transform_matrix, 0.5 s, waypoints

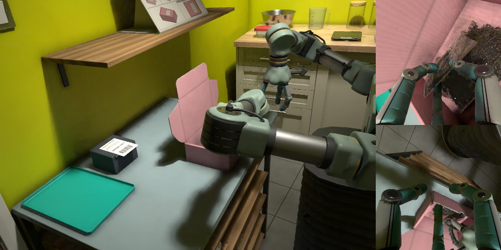R 384 -140 943, 0 1 -100, 1 100 1, 47, tips 0 -32 146, 27 16 146, -27 16 146. L 560 35 855, 66 -12 -74, -44 -86 -27, 33, tips 0 30 146, 9 -5 148, -27 -18 146. Base. Camera 159 848 1413, 46 -75 -48, -87 -48 -8
right matrix: -1.000 0.007 0.000 0.384 0.007 1.000 0.006 -0.140 0.000 0.006 -1.000 0.943; gripper: 0.047; thumb: 0.000 -0.032 0.146; index: 0.027 0.016 0.146; middle: -0.027 0.016 0.146
left matrix: 0.600 -0.444 0.665 0.560 -0.505 -0.856 -0.116 0.035 0.620 -0.266 -0.738 0.855; gripper: 0.033; thumb: 0.000 0.030 0.146; index: 0.009 -0.005 0.148; middle: -0.027 -0.018 0.146
base: 0.000 0.000 0.000

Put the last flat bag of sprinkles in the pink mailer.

right matrix: -1.000 0.007 0.000 0.384 0.007 1.000 0.005 -0.140 0.000 0.005 -1.000 0.943; middle: -0.028 0.016 0.146
left matrix: 0.601 -0.444 0.665 0.560 -0.504 -0.856 -0.116 0.036 0.621 -0.265 -0.738 0.852; gripper: 0.037; thumb: 0.000 0.034 0.147; index: 0.014 -0.008 0.148; middle: -0.028 -0.014 0.147
